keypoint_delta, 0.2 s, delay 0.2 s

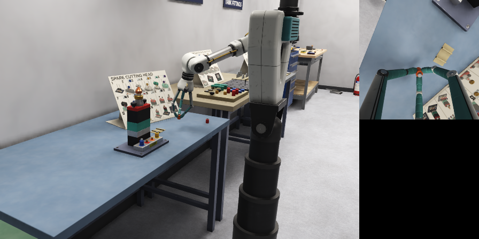R 10 465 1609, -17 98 10, -86 -20 48, 11, tips 0 -12 198, 10 6 199, -11 7 199. Base. Camera 548, 1 29 96, 100 -3 0

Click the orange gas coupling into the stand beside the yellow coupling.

R466479392506500497498499501t500518493i475485487m526485487
